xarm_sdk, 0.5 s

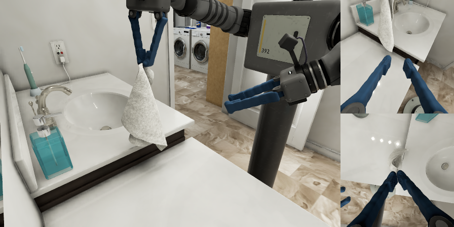R 662 -5 1175, 14 0 -99, 46 -88 6, 0. L 496 157 1075, 48 -72 -50, -83 -56 0, 30. Camera 873 480 1301, -44 -76 -47, -86 51 -3
right.set_servo_cartesian([662.1, -4.9, 1174.6, 176.4, -7.3, 28.2])
right.set_gripper_position(3)
left.set_servo_cartesian([496.0, 156.7, 1074.6, 180.0, -59.9, -55.9])
left.set_gripper_position(209)

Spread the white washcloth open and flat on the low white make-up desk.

right.set_servo_cartesian([619.3, 17.2, 1191.5, 181.1, -4.1, -15.2])
right.set_gripper_position(0)
left.set_servo_cartesian([495.9, 156.6, 1074.6, 180.0, -59.9, -56.0])
